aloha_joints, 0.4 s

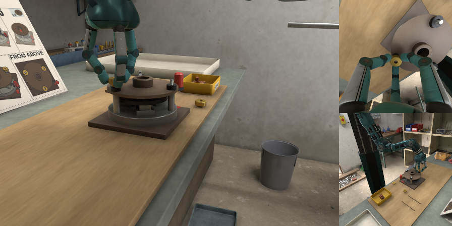R joints -43 20 86 -7 -66 -169, 440 318 116, 0 0 -100, -84 -54 0, 24, tips 0 -20 153, 19 11 153, -17 10 153. Torso joints 842. Base. Camera 21 681 237, 58 -74 -34, -78 -62 2
[-0.750, 0.346, 1.505, -0.128, -1.161, -2.949, 0.17, 0.000, -0.020, 0.153, 0.019, 0.011, 0.153, -0.017, 0.010, 0.153, 0.842, 0.000, 0.000, 0.000]

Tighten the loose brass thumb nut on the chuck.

[-0.836, 0.419, 1.385, -0.529, -1.358, -2.262, 0.05, 0.000, -0.011, 0.148, 0.006, 0.004, 0.146, -0.005, 0.003, 0.146, 0.842, 0.000, 0.000, 0.000]
